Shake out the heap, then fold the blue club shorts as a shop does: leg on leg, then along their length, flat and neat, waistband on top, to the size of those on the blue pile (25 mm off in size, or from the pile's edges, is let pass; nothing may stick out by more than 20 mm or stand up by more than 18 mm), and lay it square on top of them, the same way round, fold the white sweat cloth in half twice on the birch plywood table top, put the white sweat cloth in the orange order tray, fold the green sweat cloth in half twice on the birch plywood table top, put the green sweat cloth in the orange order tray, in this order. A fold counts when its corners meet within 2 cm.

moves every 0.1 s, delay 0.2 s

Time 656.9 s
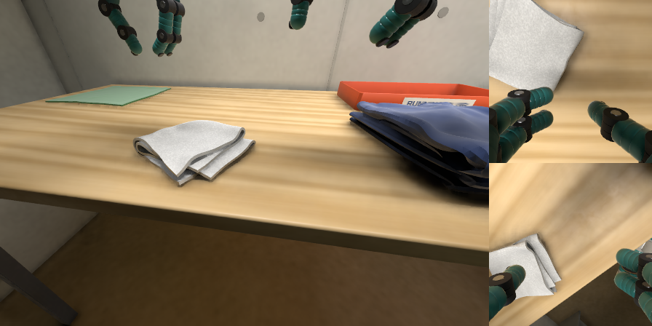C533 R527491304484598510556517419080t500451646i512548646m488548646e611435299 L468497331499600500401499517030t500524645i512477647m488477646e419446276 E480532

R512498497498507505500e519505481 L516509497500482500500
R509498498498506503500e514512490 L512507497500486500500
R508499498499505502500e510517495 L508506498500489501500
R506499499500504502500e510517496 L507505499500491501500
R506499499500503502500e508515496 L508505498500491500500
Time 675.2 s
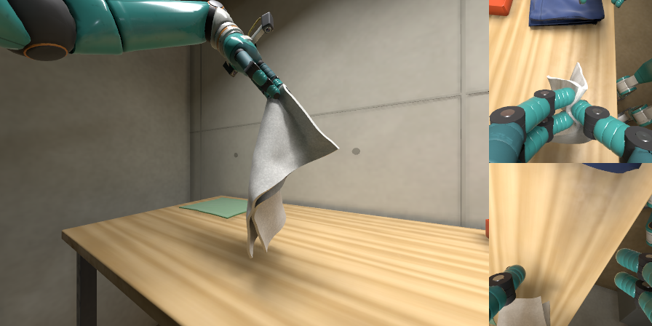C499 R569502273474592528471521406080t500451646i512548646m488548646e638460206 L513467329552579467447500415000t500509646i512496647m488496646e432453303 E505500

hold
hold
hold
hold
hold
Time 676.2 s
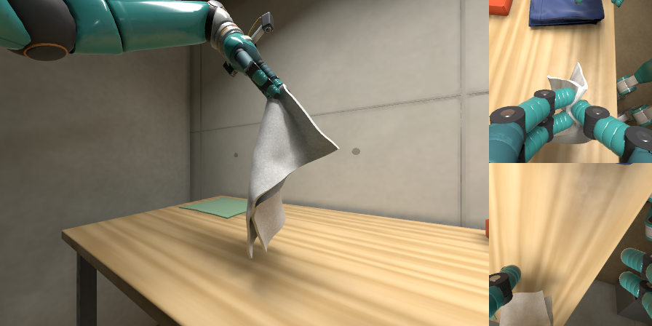C499 R568499278467591526472517406093t500444646i512554646m488554647e638458209 L513467329552579467447500415000t500509646i512496647m488496646e432453303 E505500

R493484529497496512500
R492485529497496512500
R490487528497496513500
R489489528497497513500
R488490527497497512500
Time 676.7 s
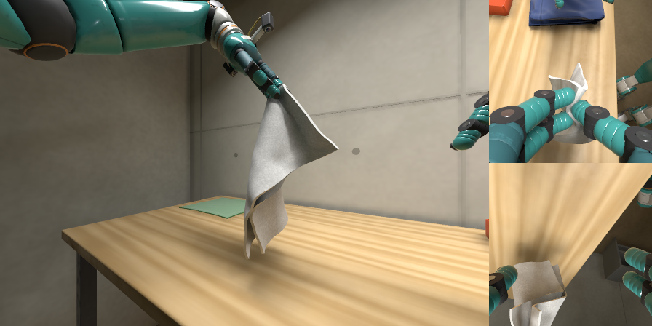C499 R562490294443581516478504403095t500443646i512555646m488555646e634449219 L513467329552579467447500415000t500509646i512496647m488496646e432453303 E505500

R486491526499497510500
R484492526501497509500
R482492526502497508500
R482493526502498508500
R481493526502498508500
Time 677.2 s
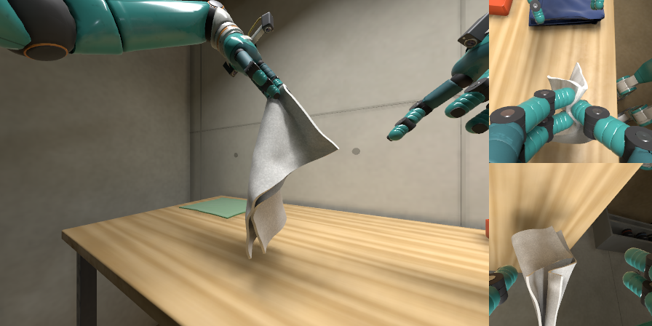C499 R555485312430571512482500402095t500443646i512555646m488555646e628441237 L514466334552579467447500415000t500509646i512496647m488496646e432452308 E505500

R481494525502498508500e487499525
R481496523501498508500
R483498520501498507500
R486498515501499505500
R491499510501499503500
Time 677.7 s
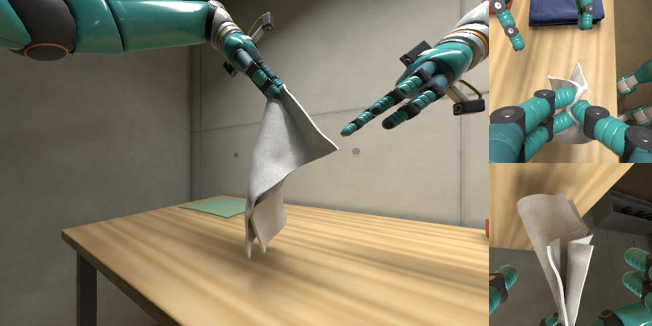C499 R543482321420559510487500401095t500443646i512555646m488555646e620440245 L513467329552579467447500415000t500509646i512496647m488496646e432453303 E505500

R496499505
hold
hold
hold
hold
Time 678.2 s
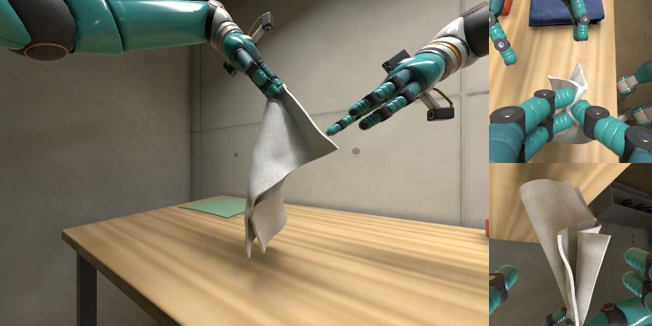C499 R542482322419558510488500401095t500443646i512555646m488555646e618440248 L513467329552579467447500415000t500509646i512496647m488496646e432453303 E505500

R496501499
R492501498500500501500
R488502497
R485504497
R484506498
R484506499
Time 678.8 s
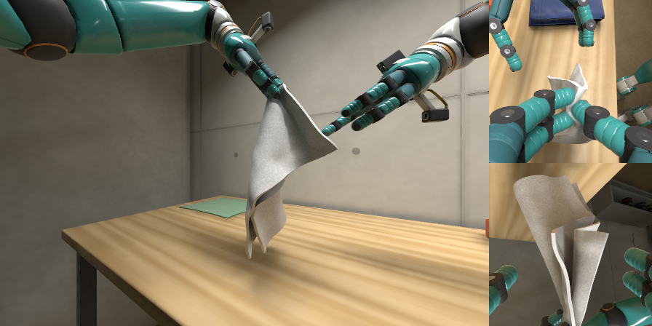C499 R537483321419557510488500401095t500443646i512555646m488555646e617440249 L513467329552579467447500415000t500509646i512496647m488496646e432453303 E505500

R485507500
R486508501
R486510501
R487510501
R490508502
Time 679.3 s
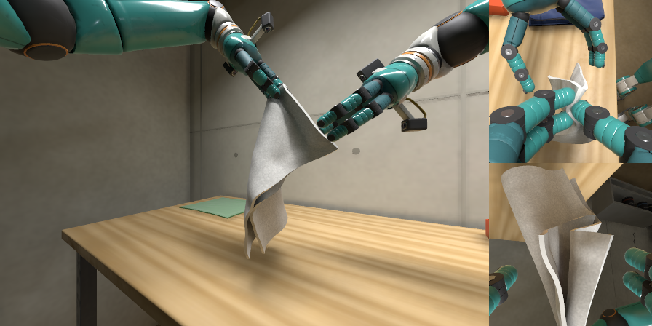C499 R528488322419557510488500401095t500443646i512555646m488555646e614440253 L513467329552579467447500415000t500509646i512496647m488496646e432453303 E505500

R492506502
R496504501
hold
hold
hold
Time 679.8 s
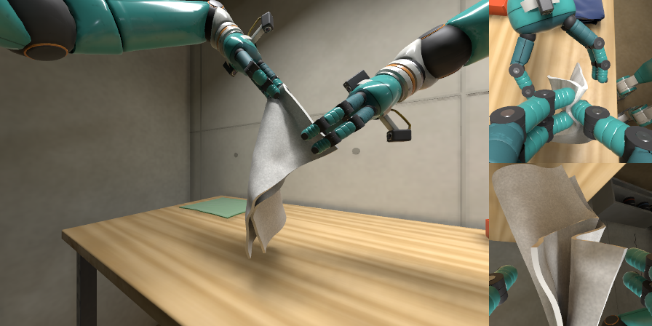C499 R525490322419557510488500401095t500443646i512555646m488555646e613440255 L513467329552579467447500415000t500509646i512496647m488496646e432453303 E505500

Rt500505500i500495500m500495500
Rt500513500i500487500m500488500
Ri500487500m500488500
Ri500487500m500488500
Rt500504500i500488500m500488500
Rt500503500i500488500m500488500
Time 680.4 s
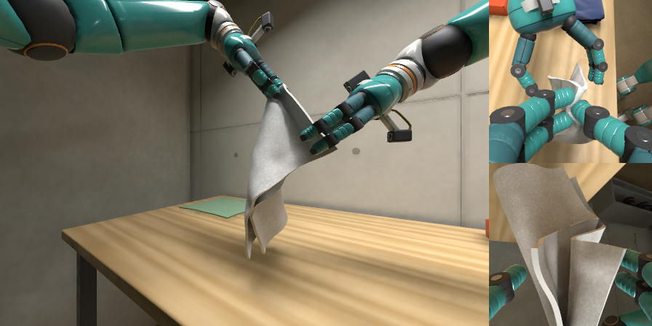C499 R525490322419557510488500401070t500455646i512542646m488543646e613440255 L513467329552579467447500415000t500509646i512496647m488496646e432453303 E505500

Rt500505500i500488500m500488500
Rt500510500i500488500m500488500
Rt500512500i500488500m500488500
Rt500512500i500488500m500488500
Rt500513500i500490500m500489500
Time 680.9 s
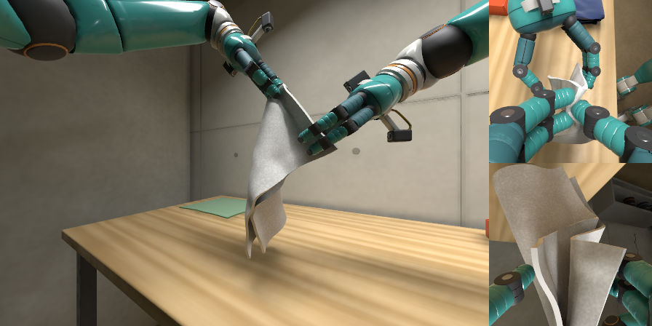C499 R525490322419557510488500401042t500465646i512524646m488525647e613440255 L513467329552579467447500415000t500509646i512496647m488496646e432453303 E505500

Rt500513500i500495500m500495500
Ri500499500
Rt500512496i500490497m500490497
Rt500521490i500480493m500480493
Rt500523488i500477491m500477491
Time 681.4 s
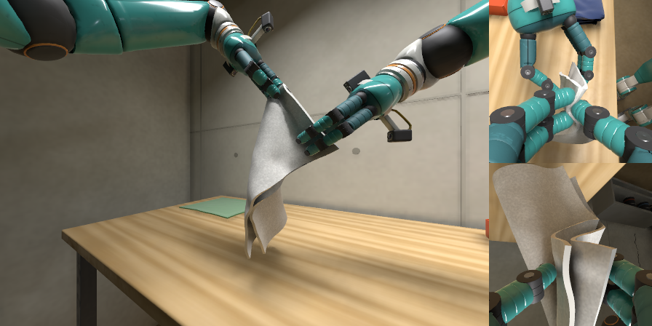C499 R525490322419557510488500401018t500481646i512516646m488516647e613440255 L513467329552579467447500415000t500509646i512496647m488496646e432453303 E505500

Rt500514493i500486494m500486494
Rt500509496i500491497m500492497
Rt500505499i500495499m500495499
Rt500502500i500497500m500497500
Rt500500501i500498500m500498500
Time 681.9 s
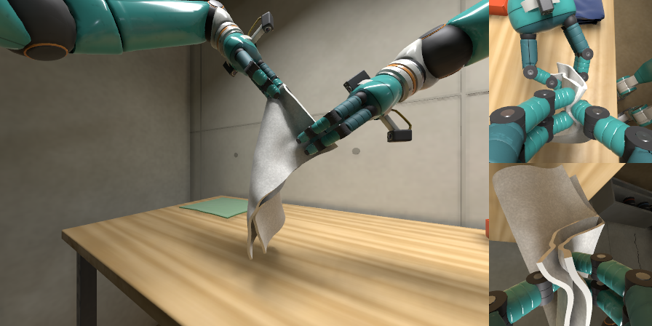C499 R525490322419557510488500401000t500489642i512506644m488506644e613440255 L513467329552579467447500415000t500509646i512496647m488496646e432453303 E505500

Ri500499500m500499500
Rt500499500
Rt500499500i500499500m500499500
hold
Rt500499501i500500501m500500501
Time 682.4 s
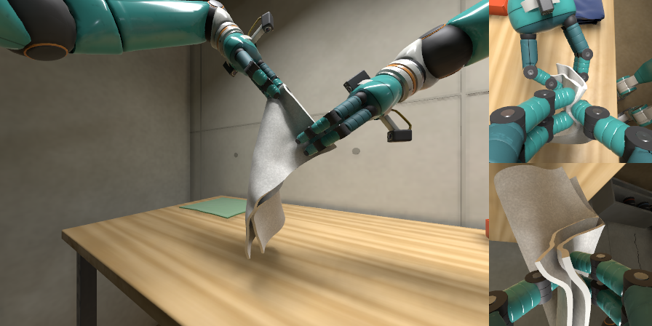C499 R525490322419557510488500401003t500487644i512506646m488506645e613440255 L513467329552579467447500415000t500509646i512496647m488496646e432453303 E505500

hold
Rt500499501m500501500
hold
hold
hold
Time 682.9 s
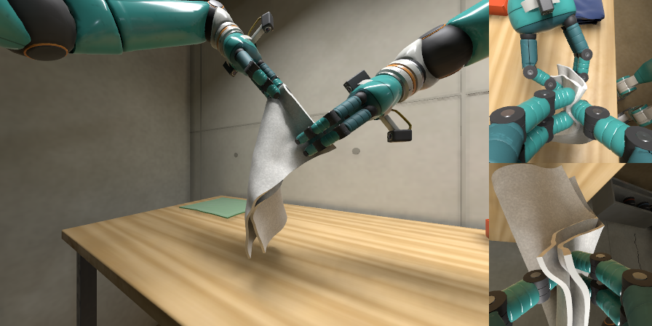C499 R525490322419557510488500401005t500485645i512507647m488507646e613440255 L513467329552579467447500415000t500509646i512496647m488496646e432453303 E505500

hold
hold
hold
hold
hold
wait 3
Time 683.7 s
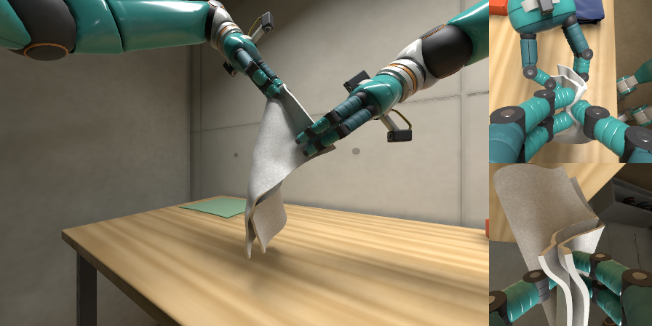C499 R525490322419557510488500401005t500485645i512507647m488508646e613440255 L513467329552579467447500415000t500509646i512496647m488496646e432453303 E505500

Rt500502499i500499499m500498500
Rt500511496i500492496m500491497
Rt500521490i500484492m500484493
Rt500527484i500478488m500478488
Rt500527484
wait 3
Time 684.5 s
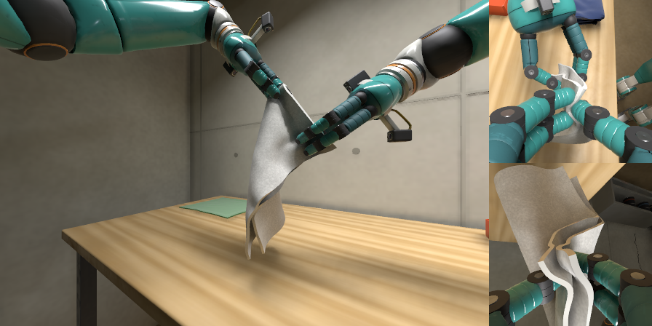C499 R525490322418557510488500401000t500489644i512504645m488504645e613440255 L513467329552579467447500415000t500509646i512496647m488496646e432453303 E505500

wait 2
R502498496499500498500 L500500496500497499500
R506497492499501495500 L499500492499495498500
R509495487499501492500e505491488 L498500487499493497500
R511493484499501489500 L499500483499491496500
R513492482498501488500 L500500481498490496500
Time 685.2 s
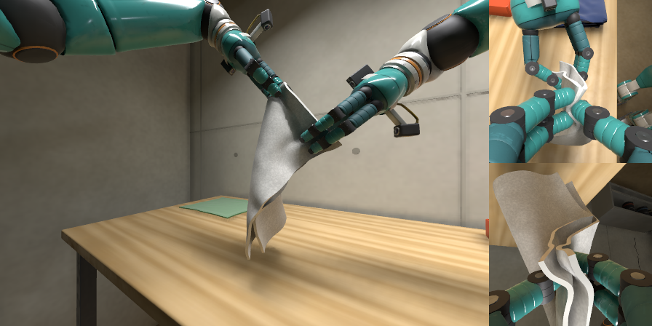C499 R528488324423563510487500401000t500489644i512504645m488504645e614437257 L514466331556577470453501412000t500509646i512496647m488496646e427454308 E505500

R515492481498502487500 L501501480498490496500e473504493
R516491482498502487500 L503501480498489495500e474501492
R517491483498501486500 L505501480498489495500
R518490485498501486500 L508500482498489495500
R519491485497501487500 L510501485498489495500
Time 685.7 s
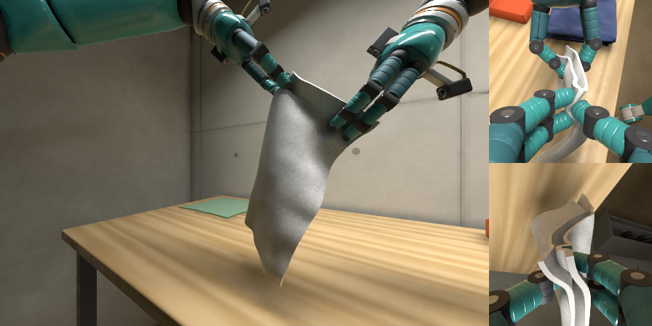C499 R536484309440579510484500401000t500489644i512504645m488504645e615430243 L515467315568571481472501404000t500509646i512496647m488496646e412456299 E505500

R520490486497499487500 L512501487498492495500
R520490487498498487500 L514502487498494494500
R520489487498497487500 L515503488499495494500
R521489487498497487500 L516503487499496494500
R521488489498497487500 L518504486499497494500
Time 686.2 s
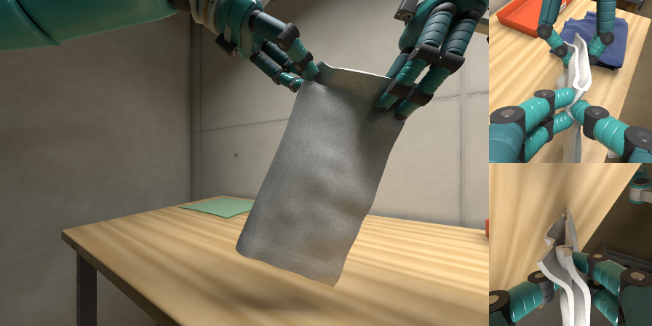C499 R547479301460592506486500401000t500490644i512504645m488504645e615426238 L522469307577563490486500401000t500509645i512496647m488496646e409457298 E505500

R521488490498497487500i500479488 L520505486499497494500
R520489492499498488500 L519504486500498495500
R518491493499498490500 L517504488500498495500
R514493495499498493500e500499499 L513503491
R509495497499499495500e500500501 L508503493499499498500
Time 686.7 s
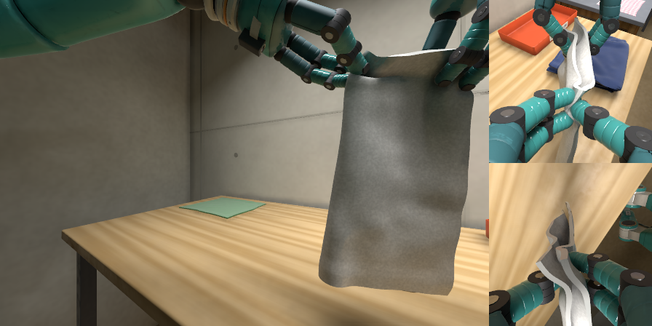C499 R560473301482598502491500400000t500490644i512504645m488504645e614422239 L534470304584554493491500400000t500508645i512496647m488496646e412458305 E505500

R505497499499500497500 L504501496
hold
L500500501
hold
hold
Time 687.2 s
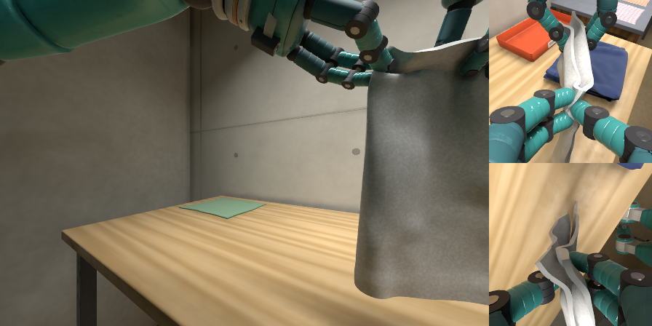C499 R562472300486599501491500400000t500490644i512504645m488504645e614422239 L535471302585553493492499400000t500508645i512496647m488496646e414458305 E505500

B500501499
B501503496
B502507493
B502511489
B503516485
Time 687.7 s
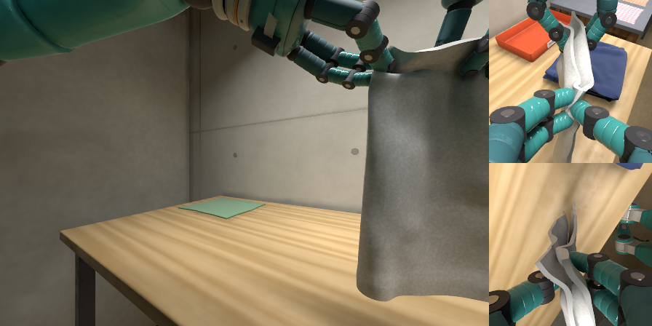C499 R561472295486599501490500400000t500490644i512504645m488504645e613423234 L534471298584553492491499400000t500508645i512496647m488496646e412459300 E505500

B504519481
B505522478
B506525475
B506528472
B507530469
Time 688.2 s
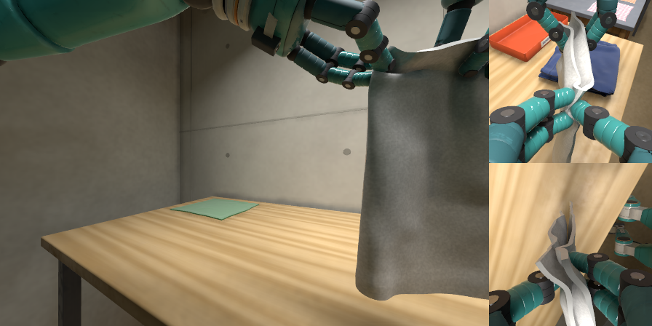C500 R560474297486599501491500400000t500490644i512504645m488504645e612425236 L533473299585553493492499400000t500508645i512496647m488496646e411461301 E505500

B508533467
B508535465
L499501502 B508536464
B509537463
B509538462
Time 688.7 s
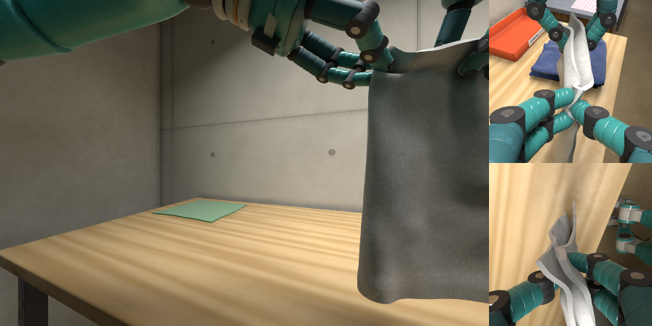C500 R561475298486599501489500401000t500490644i512504645m488504645e611426236 L534474300584553491490499401000t500509645i512496647m488496646e412462305 E505500

B509538462
B509537462
B509537462
B509537463
B508536464
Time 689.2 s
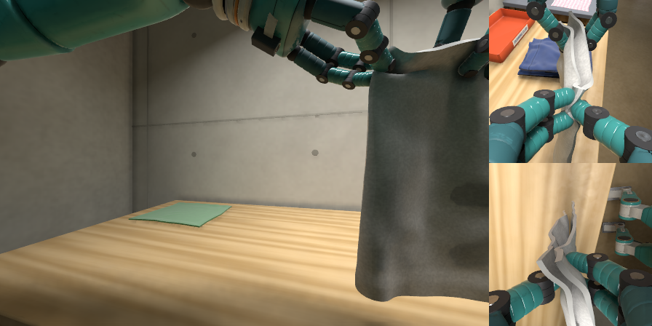C500 R559475296486599502485500401000t500490643i512503645m488504645e608425233 L532474299584553488486499401000t500509645i512496647m488496646e411461308 E505500

B508534466
B507531468
B507529471
B506526473
B505524476
